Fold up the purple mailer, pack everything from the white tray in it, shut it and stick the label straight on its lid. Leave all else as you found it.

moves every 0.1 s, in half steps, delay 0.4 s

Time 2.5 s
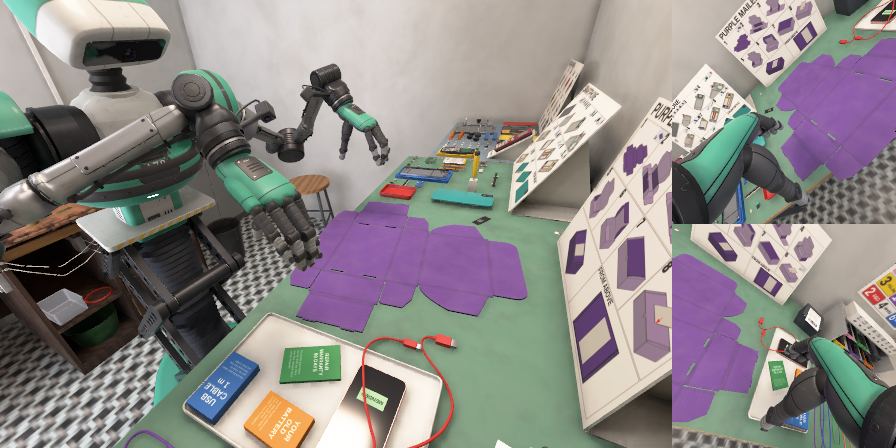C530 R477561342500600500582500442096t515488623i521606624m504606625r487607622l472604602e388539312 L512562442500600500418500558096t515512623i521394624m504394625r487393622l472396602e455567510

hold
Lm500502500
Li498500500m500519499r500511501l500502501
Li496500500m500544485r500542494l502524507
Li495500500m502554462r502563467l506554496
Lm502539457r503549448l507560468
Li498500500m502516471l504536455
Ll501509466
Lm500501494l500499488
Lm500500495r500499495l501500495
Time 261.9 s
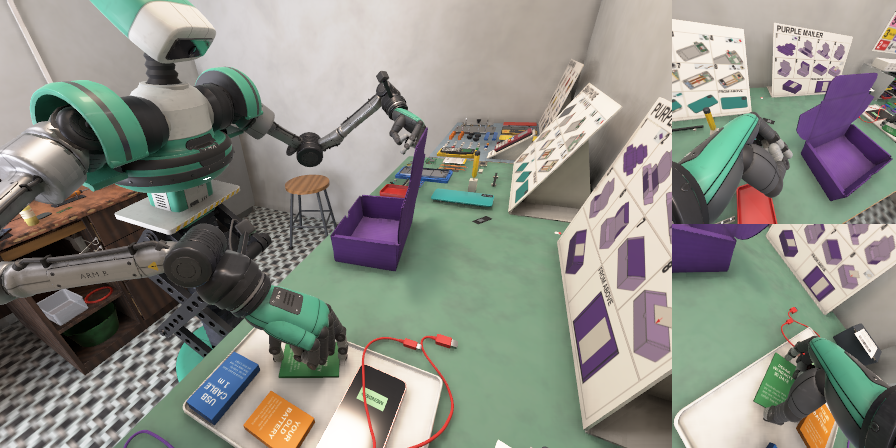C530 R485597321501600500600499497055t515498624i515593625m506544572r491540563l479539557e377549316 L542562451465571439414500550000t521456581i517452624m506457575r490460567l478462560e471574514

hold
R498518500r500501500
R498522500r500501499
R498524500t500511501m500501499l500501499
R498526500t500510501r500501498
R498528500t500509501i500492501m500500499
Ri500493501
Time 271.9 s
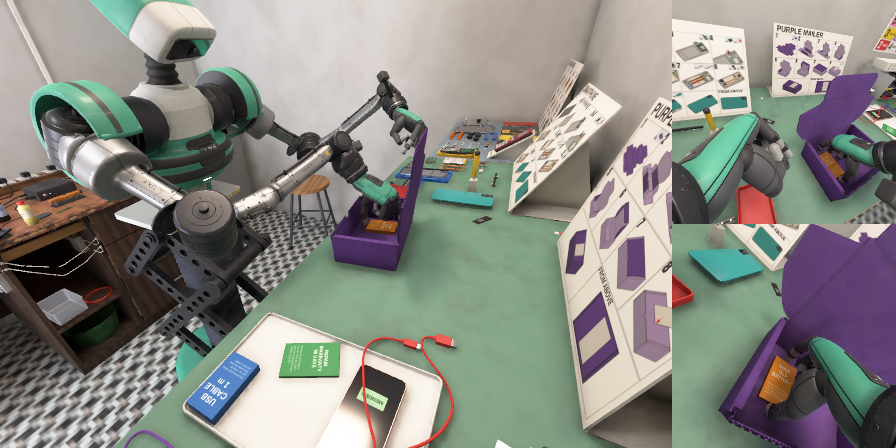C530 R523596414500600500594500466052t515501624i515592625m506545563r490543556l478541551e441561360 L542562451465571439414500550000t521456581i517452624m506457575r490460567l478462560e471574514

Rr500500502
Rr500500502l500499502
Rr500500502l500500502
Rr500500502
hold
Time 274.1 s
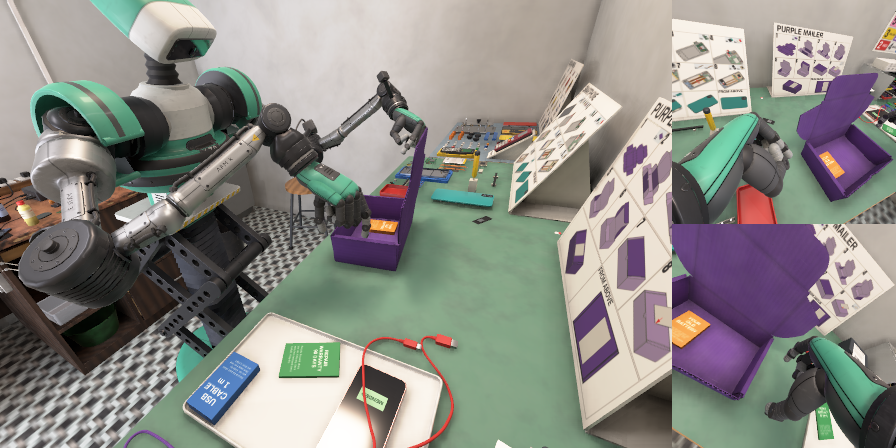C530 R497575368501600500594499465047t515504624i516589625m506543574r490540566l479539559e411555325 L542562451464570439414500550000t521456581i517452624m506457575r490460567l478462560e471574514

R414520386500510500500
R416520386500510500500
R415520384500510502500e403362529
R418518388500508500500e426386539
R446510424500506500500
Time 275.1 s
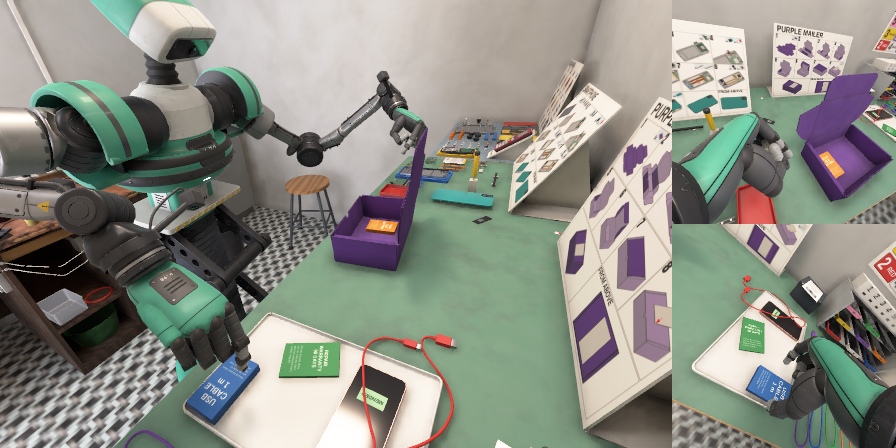C530 R457584312500600500588500452041t514508624i515585625m506543574r490541566l479539559e353511320 L542562451465570439414500550000t521456581i517452624m506457575r490460567l478462560e471574514

R500528502
R502552500500502500500
R504554499
R509534493
R511516491
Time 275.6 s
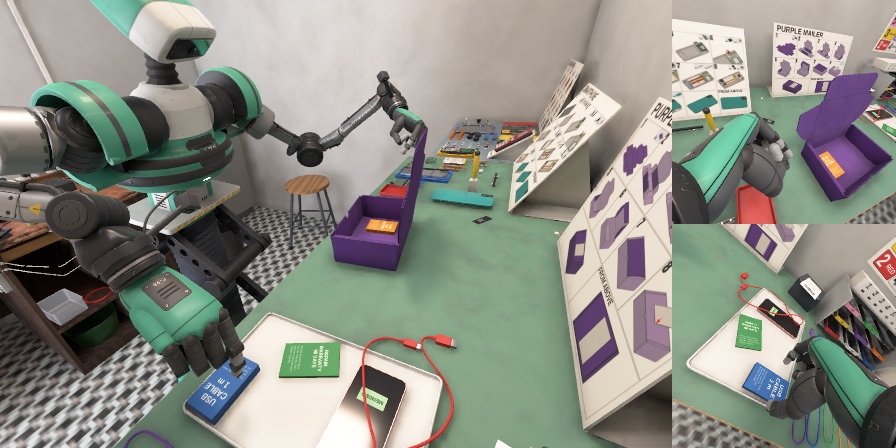C530 R456584312500600500588500452041t514508624i515585625m506543574r490541566l479539559e353511320 L542562451464571439414500550000t521456581i517452624m506457575r490460567l478462560e471574514

R515506490
R517500490
R517502490
R509506495
R498510500t501500500
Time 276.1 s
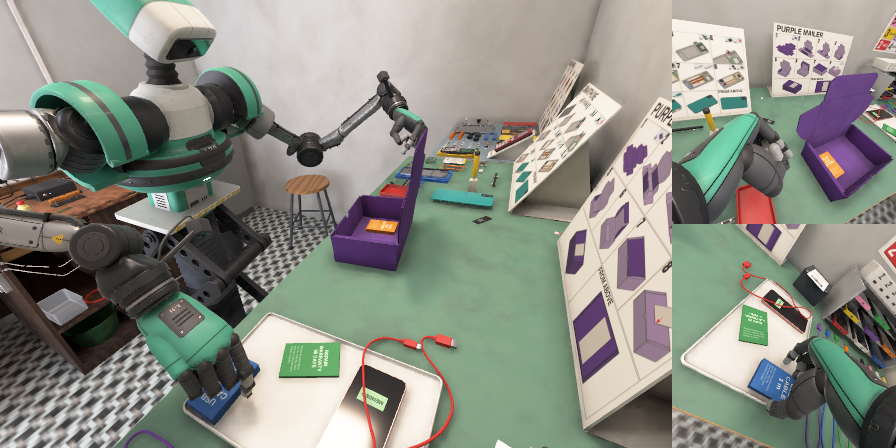C530 R458594311500600500587500451041t514508624i515585625m506543574r490541566l479539559e356517318 L542562451464571439414500550000t521456581i517452624m506457575r490460567l478462560e471574514

R494508503
hold
hold
Rt500502500i500497500
Rt500507500i500492500
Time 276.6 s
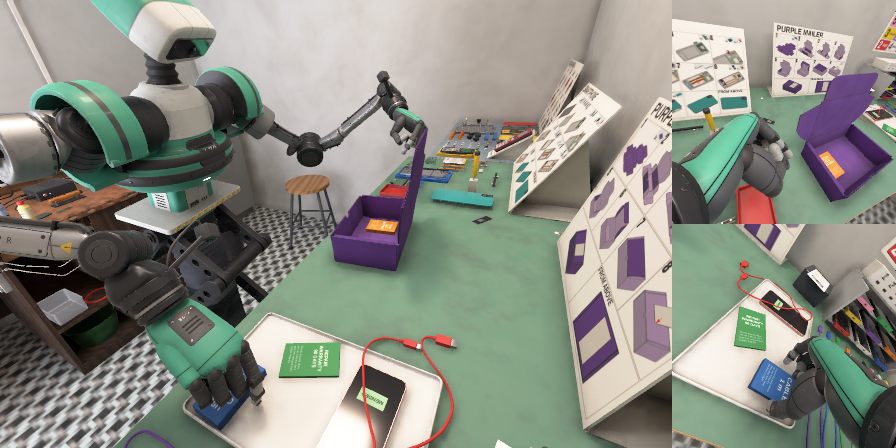C530 R460595309500600500587500451041t514508624i515585625m506543574r490541566l479539559e358520317 L542562451464571439414500550000t521456581i517452624m506457575r490460567l478462560e471574514

Rt500511500i500488500
Rt500510500i501495500
Rt500498500
Rt500503499i501493499r500500499
Rt501510499i501485498m500500497r500500497l500500498
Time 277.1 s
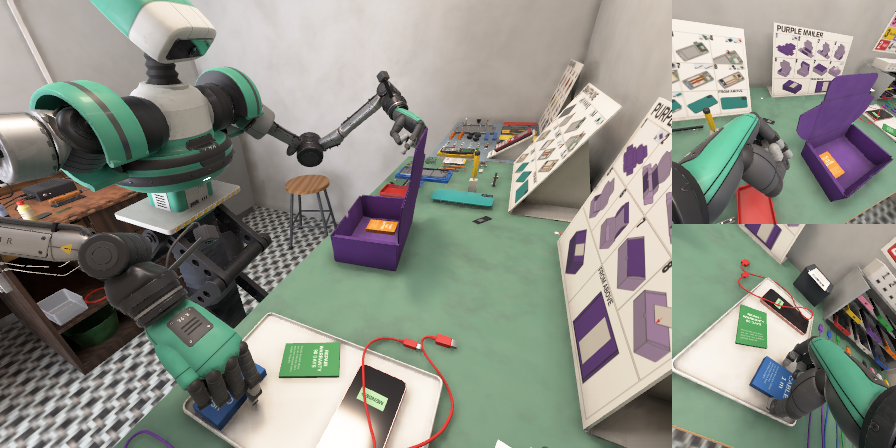C530 R460596309500600500587500451034t515512625i515579625m506543574r490541566l479539559e358520317 L542562451464571439414500550000t521456581i517452624m506457575r490460567l478462560e471574514

Rt501517498i501483497l501500497
Rt501517497m500500497r500500497
Rt502520497i502483497m500500497r500500497l501501497
Rm500500497
Rt501519497i502482496m500500497r500500497l500500498
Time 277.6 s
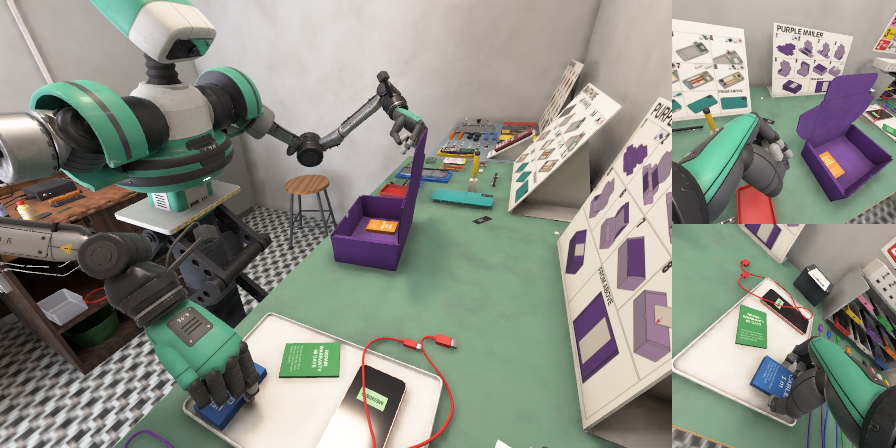C530 R460596309500600500587500451030t515514624i515574625m506544572r490541564l479539558e358520317 L542562451464571439414500550000t521456581i517452624m506457575r490460567l478462560e471574514

R500496500t501518497m500500497l500500498
R500480500m500500497r499500497l500500498
R500460500
R500434498m500501498r500501498l500501499
R502420498
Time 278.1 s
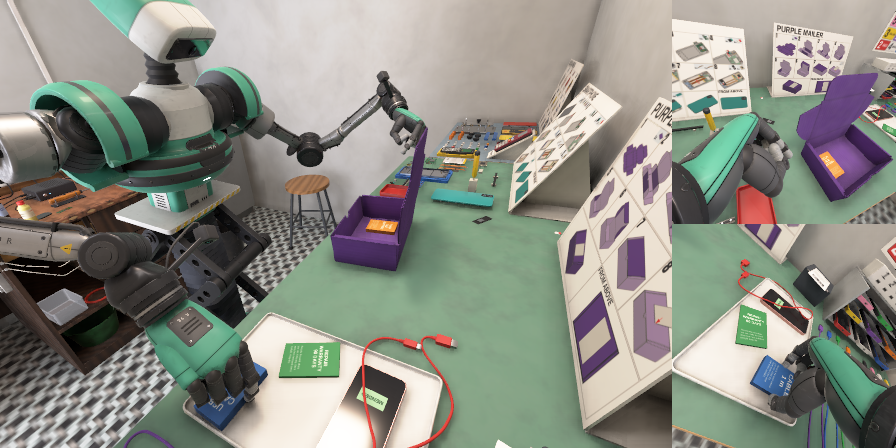C530 R460596309500600500587500451029t515516624i515575625m506544567r491540560l479539554e358520317 L542562451464571439414500550000t521456581i517452624m506457575r490460567l478462560e471574514

R502442500
R500476500m500501499r499501499l500501499
hold
hold
hold
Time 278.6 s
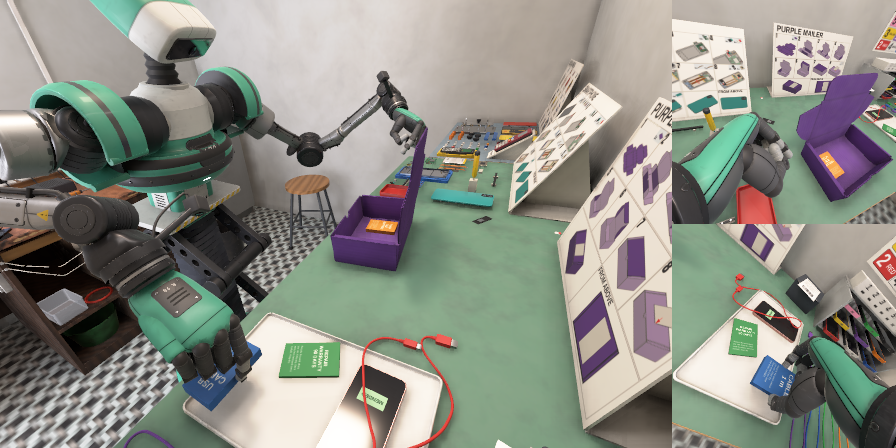C530 R460582309500600500587500451029t515516624i515575625m506545564r490541557l479540552e356516318 L542562451465571439414500550000t521456581i517452624m506457575r490460567l478462560e471574514

R525490554500498500500
R550480606500496500500
R567474636500494500500
R565474634500494500500
R563474633500494500500e624626496
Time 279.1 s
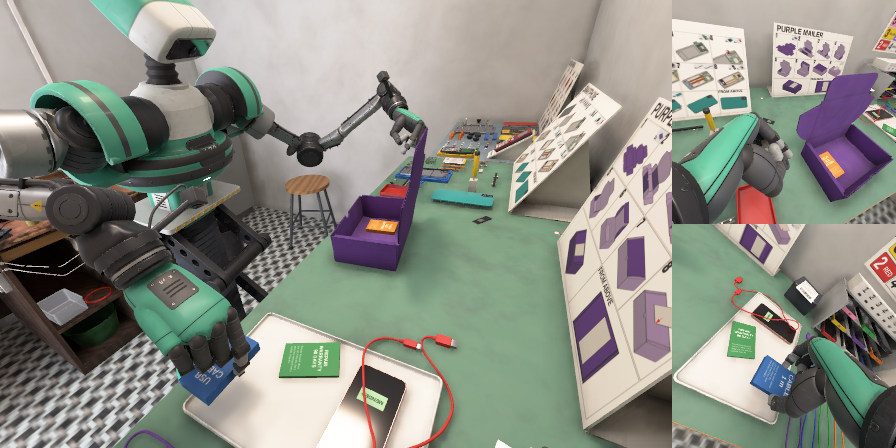C530 R460581309500600500587500451030t515516624i515575625m506545563r490542556l478541551e355515318 L542562451464571439414500550000t521456581i517452624m506457575r490460567l478462560e471574514

R565474634500494500500e644610513
R572478629500494500500
R578484623500494500500
R587494617500492500500
R592500613500490500500
